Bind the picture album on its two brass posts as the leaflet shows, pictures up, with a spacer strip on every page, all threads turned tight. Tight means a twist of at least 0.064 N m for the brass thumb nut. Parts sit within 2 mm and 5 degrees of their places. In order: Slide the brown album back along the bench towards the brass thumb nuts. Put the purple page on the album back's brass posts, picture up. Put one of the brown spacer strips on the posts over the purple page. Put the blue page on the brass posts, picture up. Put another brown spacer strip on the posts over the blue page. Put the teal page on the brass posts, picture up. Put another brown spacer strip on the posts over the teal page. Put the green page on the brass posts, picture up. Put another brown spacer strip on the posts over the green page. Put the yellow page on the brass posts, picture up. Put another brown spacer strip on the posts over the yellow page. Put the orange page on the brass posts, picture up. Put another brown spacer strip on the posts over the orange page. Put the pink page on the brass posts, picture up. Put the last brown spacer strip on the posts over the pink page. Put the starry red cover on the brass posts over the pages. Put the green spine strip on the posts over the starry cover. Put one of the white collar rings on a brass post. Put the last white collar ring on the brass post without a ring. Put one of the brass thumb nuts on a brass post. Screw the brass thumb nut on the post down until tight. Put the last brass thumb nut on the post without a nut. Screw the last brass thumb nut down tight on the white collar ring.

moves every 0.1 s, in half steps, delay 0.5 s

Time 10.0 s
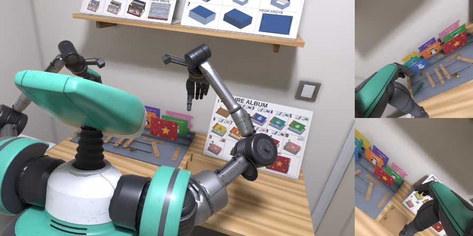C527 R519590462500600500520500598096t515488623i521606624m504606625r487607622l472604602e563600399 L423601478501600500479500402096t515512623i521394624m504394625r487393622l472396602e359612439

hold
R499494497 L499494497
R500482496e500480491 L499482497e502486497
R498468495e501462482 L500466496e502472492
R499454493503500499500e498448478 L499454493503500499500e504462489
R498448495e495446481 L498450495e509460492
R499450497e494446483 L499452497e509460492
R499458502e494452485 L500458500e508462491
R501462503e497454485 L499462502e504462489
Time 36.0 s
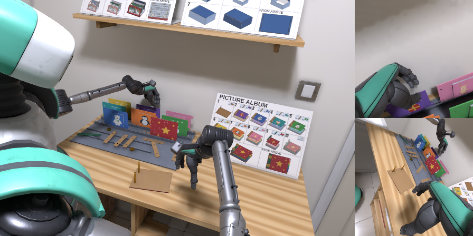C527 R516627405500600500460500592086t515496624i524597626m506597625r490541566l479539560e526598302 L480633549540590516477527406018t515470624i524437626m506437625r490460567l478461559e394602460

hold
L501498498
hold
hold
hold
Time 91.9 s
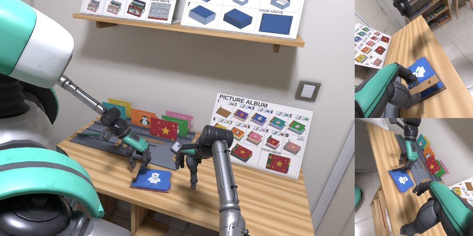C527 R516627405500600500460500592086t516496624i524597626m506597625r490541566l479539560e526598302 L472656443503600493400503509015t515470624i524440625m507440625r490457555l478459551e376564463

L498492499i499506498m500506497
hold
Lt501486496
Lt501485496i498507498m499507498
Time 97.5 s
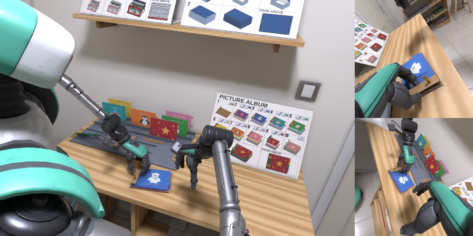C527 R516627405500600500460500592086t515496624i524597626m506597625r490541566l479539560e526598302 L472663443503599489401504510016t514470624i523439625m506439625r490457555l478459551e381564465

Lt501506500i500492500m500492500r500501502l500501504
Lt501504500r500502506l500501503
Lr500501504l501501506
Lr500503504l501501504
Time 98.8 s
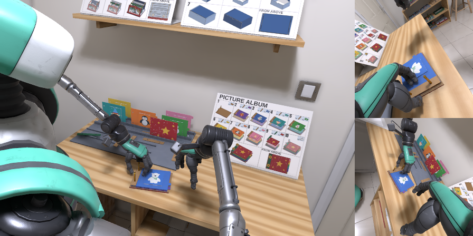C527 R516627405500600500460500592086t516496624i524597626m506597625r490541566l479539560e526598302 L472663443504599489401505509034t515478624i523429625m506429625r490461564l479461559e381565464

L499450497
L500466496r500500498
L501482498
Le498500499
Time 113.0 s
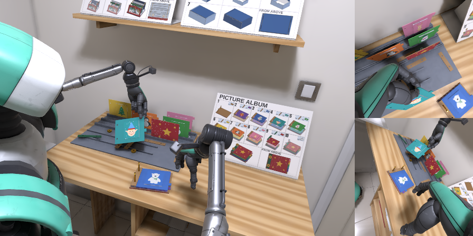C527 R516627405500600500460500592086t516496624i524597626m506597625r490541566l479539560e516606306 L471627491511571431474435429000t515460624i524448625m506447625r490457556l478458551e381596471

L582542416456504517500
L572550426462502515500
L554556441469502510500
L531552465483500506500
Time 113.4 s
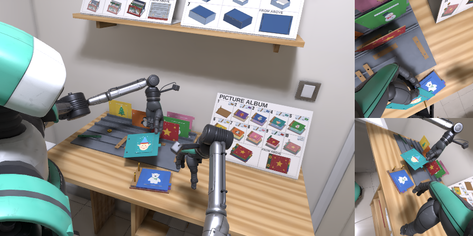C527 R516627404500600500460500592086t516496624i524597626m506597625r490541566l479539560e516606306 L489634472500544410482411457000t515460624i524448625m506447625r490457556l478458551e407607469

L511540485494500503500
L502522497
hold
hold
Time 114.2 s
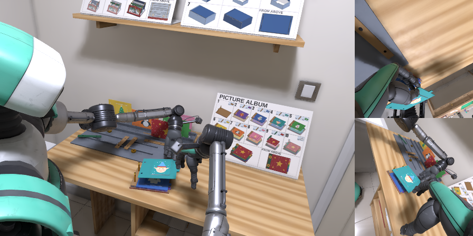C527 R516627404500600500460500592086t516496624i524597626m506597625r490541566l479539560e516606306 L508650451493508401494400493000t515460624i524448625m506447625r490457556l478458551e437611455

L474510509493504505500
L471514507493504508500
L478514506
L489510503498502503500
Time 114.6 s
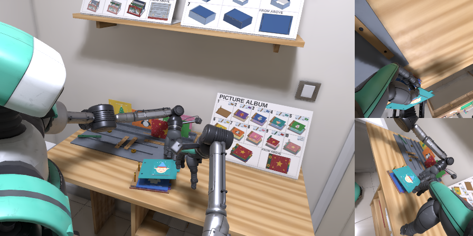C527 R516627404500600500460500592086t516496624i524597626m506597625r490541566l479539560e516606306 L508650451494508401494400493000t515460624i524448625m506447625r490457556l478458551e437611455

Lt503485494
hold
hold
hold
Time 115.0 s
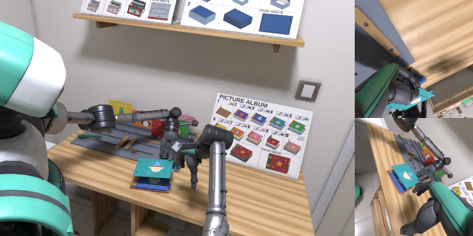C527 R516627404500600500460500592086t515496624i524597626m506597625r490541566l479539560e516606306 L503653453491503400499400497000t515460624i524448625m506447625r490457556l478458551e436612455

L500502500498500499500
L500504500
L500506500
L500506500
L498506499
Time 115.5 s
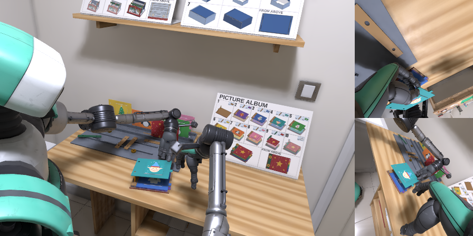C527 R516627404500600500460500592086t515496624i524597626m506597625r490541566l479539560e516606306 L502654453490503400500400497000t515460624i524448625m506447625r490457556l478458551e437612455

L498508499
hold
hold
hold
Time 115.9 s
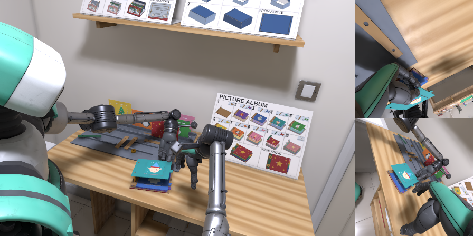C527 R516627404500600500460500592086t516496624i524597626m506597625r490541566l479539560e516606306 L502654453490502400499400498000t515460624i524448625m506447625r490457556l478458551e438611454

L500500500502500497500
L500500500504502493500
L498500499504502489500
L498500499506500485500
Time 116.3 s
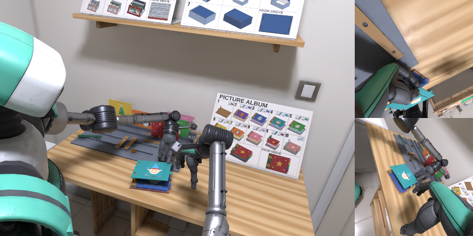C527 R516627404500600500460500592086t516496624i524597626m506597625r490541566l479539560e516606306 L502656453490502400499400498000t515460624i524448625m506447625r490457556l478458551e438612454

L497500498507500483500
L498500499506502485500
L498500499504502489500
L498500499502500492500t503488496i498506498m500506497
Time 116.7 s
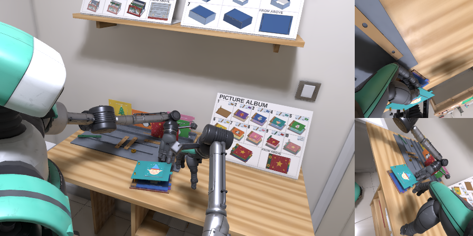C527 R516627404500600500460500592086t515496624i524597626m506597625r490541566l479539560e516606306 L502656453490504401497400497000t515460624i524448625m506447625r490457556l478458551e437612454

L498500499501500494500t501496499i499502499m500502499
Lt500501500i500499500m500499500
Lt500501500
L500500500t500501500i500498500m500498500
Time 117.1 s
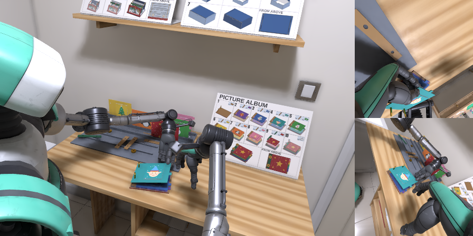C527 R516627404500600500460500592086t516496624i524597626m506597625r490541566l479539560e516606306 L502656453490509401485401492000t515460624i524448625m506447625r490457556l478458551e430616457

Lt500502500i500498500m500497500
Lt500504500i500496500m500496500
Lt500503500
Lt500501500
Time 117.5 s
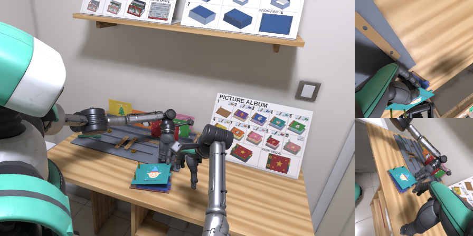C527 R516627404500600500460500592086t515496624i524597626m506597625r490541566l479539560e516606306 L501656453490511401481402491000t515461624i524447626m507446625r490457556l478458551e427617458

hold
L500500500502498501500
L500500500505498503500
L500502500510498506500
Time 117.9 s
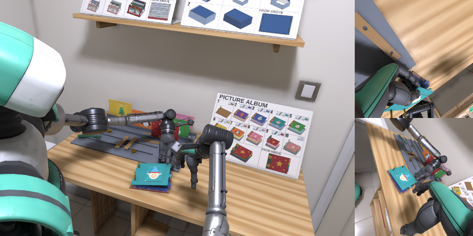C527 R516627404500600500460500592086t515496624i524597626m506597625r490541566l479539560e516606306 L501657453490511401481402491005t515464624i524444626m506443625r490457556l478458551e427617458

L501504498517498510500
L501504498524496514500
L501504498530494517500
L502504501530494517500e497486510
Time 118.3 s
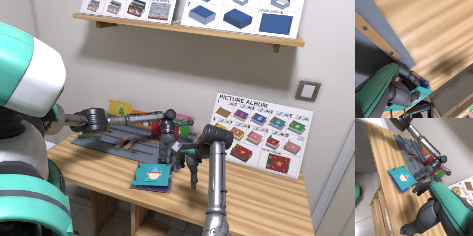C527 R516627404500600500460500592086t516496624i524597626m506597625r490541566l479539560e516606306 L501657453490512401481402490008t515465624i524442626m506442625r490457556l478458551e427617458

L503500511522496515500
L503492523516498509500
L499478530511504501500
L491464536510512494500t500501500i500498500m500498500r500500501l500500501
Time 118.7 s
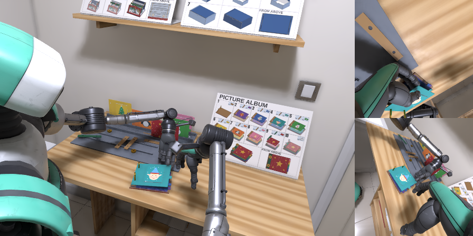C527 R516627404500600500460500592086t516496624i524597626m506597625r490541566l479539560e516606306 L502658453491523403488403478008t515465624i524442626m506442625r490457556l478458551e426616459

L477464540513524482500t500507500i500492500m500492500r500501502l501502503
L466472540518538473500t500508500i500492500r500502506l501503504
L457480540520546468500r500501504l500501504
L452486540521548466500l500500503
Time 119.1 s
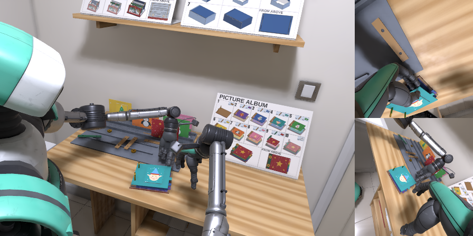C527 R516627404500600500460500592086t516496624i524597626m506597625r490541566l479539560e516606306 L502659455491538408499408462008t515465624i524442626m506441625r490457556l478458551e427613460

L450488540521550463500r500500502l500500503
L451488539521550463500
L451490539523550463500r500500502
L448494539523550463500r500500502l501500501
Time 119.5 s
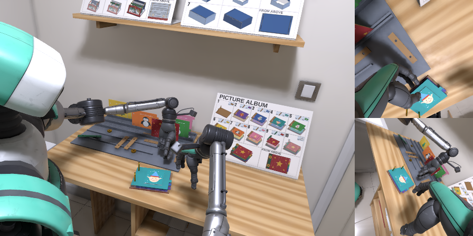C527 R516627404500600500460500592086t516496624i524597626m506597625r490541566l479539560e516606306 L498652464481549415481413454020t515470624i524436626m507435625r490459559l478460554e422610464

L445500540522550464500r500500502
L445506540522550464500r500500502e412464505
L446512538522550464500l500501501e412454501
L445516540523550463500r500501501
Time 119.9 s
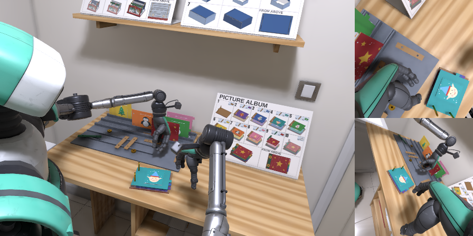C527 R516627404500600500460500592086t515496624i524597626m506597625r490541566l479539560e516606306 L487650473469569434443431455024t515473624i524434626m507433625r490459563l478460558e407608469

L443518539522550462500
L442520541521550463500
L443518539522548464500
L447518537521544466500
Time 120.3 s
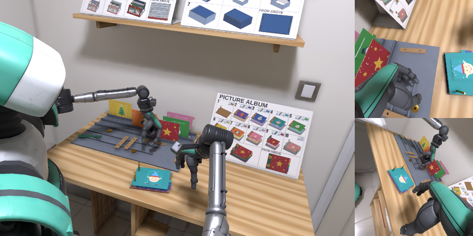C527 R516627404500600500460500592086t515496624i524597626m506597625r490541566l479539560e516606306 L476651482470587460414458473024t515473624i524434626m507433625r490459565l479460559e389602471

L460512530517534475500
L474508522512522484500
L488504509505512491500
L496502502
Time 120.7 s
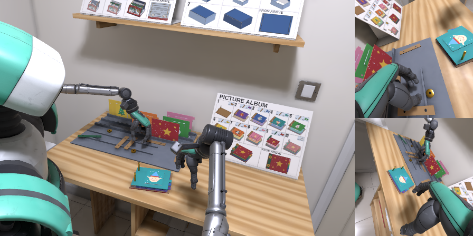C527 R516627404500600500460500592086t516496624i524597626m506597625r490541566l479539560e516606306 L465655491485598484401486504024t515473624i524434626m507433625r490460566l478461560e373590469

hold
hold
L498506499
L497516501499502502500
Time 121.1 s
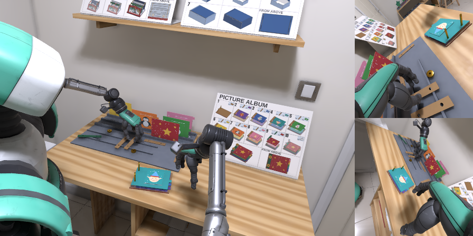C527 R516627404500600500460500592086t515496624i524597626m506597625r490541566l479539560e516606306 L457658498503600499404503527024t515473624i524434626m507433625r490460566l478461560e368580468

L496524500
L496526500
L497520501502500501500
L498512499t500498500i500504500m500503500
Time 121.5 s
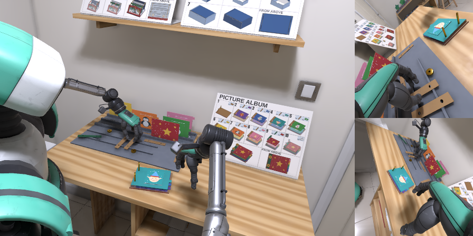C527 R516627404500600500460500592086t515496624i524597626m506597625r490541566l479539560e516606306 L456659498504600499404504529024t515473624i524434626m507433625r490460566l478461560e368580468

Lt500496500i500506500m500505500
L498500499500502500500t500496500m500505500
L500500500500500500500t500496500
Lt500497499i499503499
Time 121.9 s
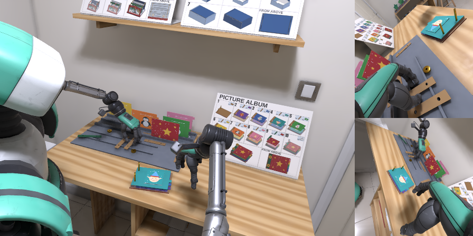C527 R516627405500600500460500592086t516496624i524597626m506597625r490541566l479539560e516606306 L456663499503600498405504530024t515473624i524434626m507433625r490460566l478461560e368582468

Lt501490497i499506498m499504498r500499498l501499498
Lt502484495i498508497m499506497r500500497
Lr500500497l501500497
Lm500506497r500500497l501500497
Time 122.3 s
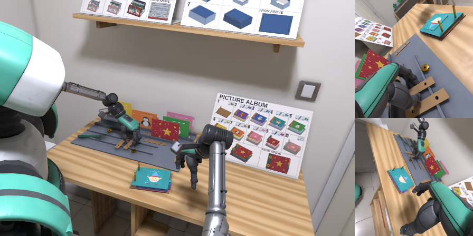C527 R516627404500600500460500592086t516496624i524597626m506597625r490541566l479539560e516606306 L455665499503600499405503531018t515470624i524438626m507437625r490460566l478461560e369583468

Lt501485495i499508497r500500497
Lr500500497l500500498
L500494500r500500497l500500498
L500488500
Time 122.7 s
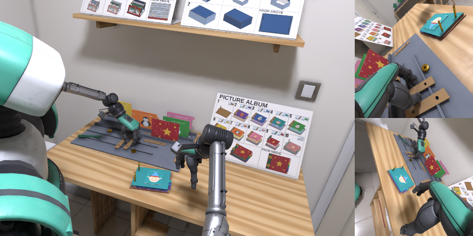C527 R516627404500600500460500592086t516496624i524597626m506597625r490541566l479539560e516606306 L456665499503600499405503530015t515469624i524439625m506438625r490460564l479460558e369583468

L500478500r500499497l500499498
L500474500
L500472500
L500476500r500499499l500499499
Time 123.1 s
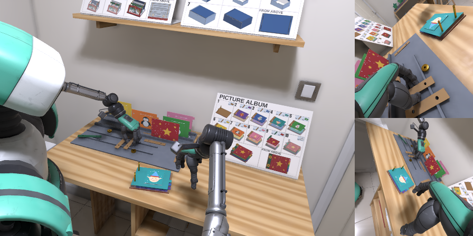C527 R516627404500600500460500592086t516496624i524597626m506597625r490541566l479539560e516606306 L456665499503600499405503530015t515469624i524439625m506438625r490460561l479460555e369583468

L500484500
hold
Lr499499499l500499499
hold
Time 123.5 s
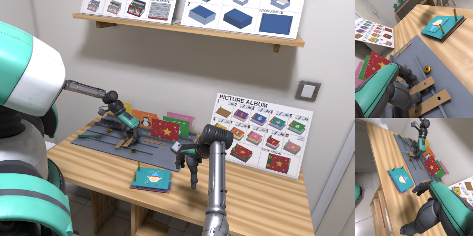C527 R516627404500600500460500592086t516496624i524597626m506597625r490541566l479539560e516606306 L456661499503600499405503530015t515469624i524439625m506438625r490459557l479460552e368581468

L501500498
L505496487500498500500
L512490470500496500500
L524484445500494500500
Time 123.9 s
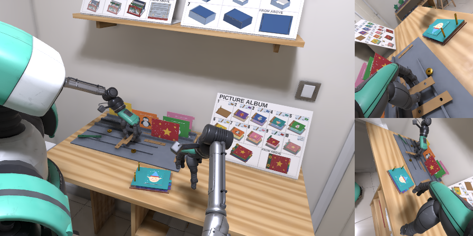C527 R516627404500600500460500592086t515496624i524597626m506597625r490541566l479539560e516606306 L456658499503600499405503530015t515469624i524439625m506438625r490458556l478458551e367579468

L534478423500490500500
L540472410500488500500
L541472404500488500500
L542472402500488500500
L545472401498488499500
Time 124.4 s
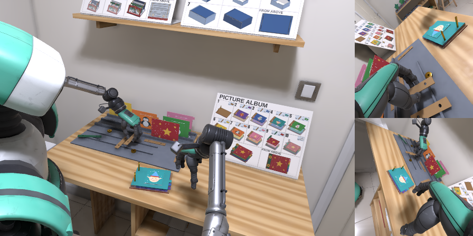C527 R516627405500600500460500592086t515496624i524597626m506597625r490541566l479539560e516606306 L457657494503600499404503528015t515469624i524439625m506438625r490458556l478458551e367577467

L545476401498488499500
L542484402497488501500
L539498412497488501500
R500500500 L533508425500490500500e505660507
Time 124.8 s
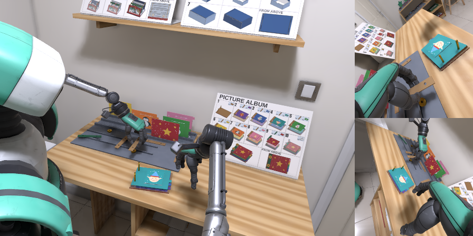C527 R516627404500600500460500592086t515496624i524597626m506597625r490541566l479539560e516606306 L466651475502600500402502520015t515469624i524439625m506438625r490458556l478458551e366570466

L526512441500490500500e515658494
L521512455e520612489
L514510471500498500500
L506506485
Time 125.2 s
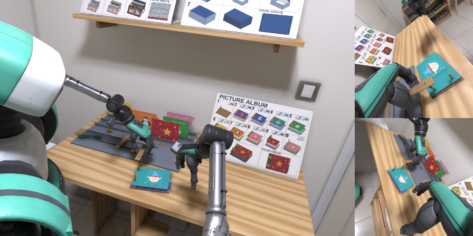C527 R516627404500600500460500592086t516496624i524597626m506597625r490541566l479539560e516606306 L474647453501600499401501512015t515469624i524439625m506438625r490458556l478458551e370571468

hold
hold
hold
hold
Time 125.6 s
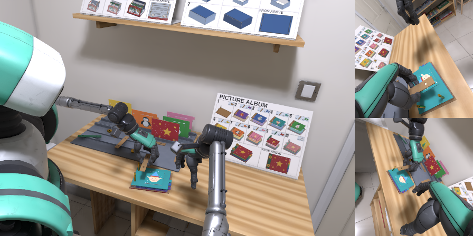C527 R516627405500600500460500592086t516496624i524597626m506597625r490541566l479539560e516606306 L479649442501600499400501507015t515469624i524439625m506438625r490458556l478458551e372600467

L493500501500498500500
L484502500
L472504500501498498500
L465506501502498497500
L469510498
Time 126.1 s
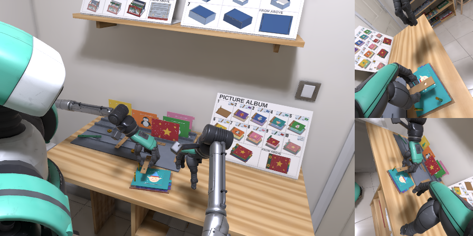C527 R516627404500600500460500592086t516496624i524597626m506597625r490541566l479539560e516606306 L480650441501600499400501507015t515469624i524439625m506438625r490458556l478458551e374604467

L477510496501502498500e516388500
L485508498
L491506500
hold
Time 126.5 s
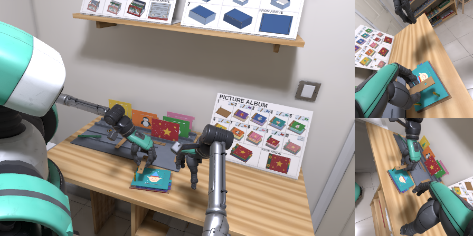C527 R516627405500600500460500592086t515496624i524597626m506597625r490541566l479539560e516606306 L475651441502600499400502505015t515469624i524439625m506438625r490458556l478458551e371595468

hold
L500500500
hold
hold
